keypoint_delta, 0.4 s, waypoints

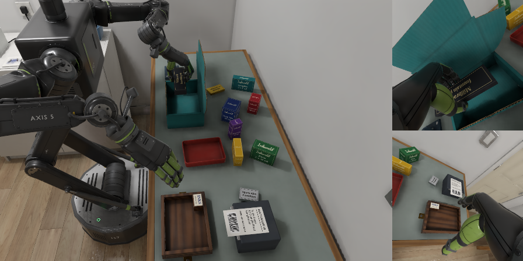R -95 571 409, 0 100 0, 96 0 -29, 96, tips 15 -12 123, 21 106 124, 4 106 125, -13 107 122, -28 104 102. L -62 640 914, -1 100 1, -100 -1 -9, 42, tips 15 -16 124, 21 -74 125, 4 -74 125, -12 -74 122, -28 -70 109. Base. Camera 789, 1 72 69, 100 -1 0

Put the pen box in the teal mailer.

R500500500 L511524479515500499485500497t500482497i500509498m500506499r499503499l500500500 B500500500
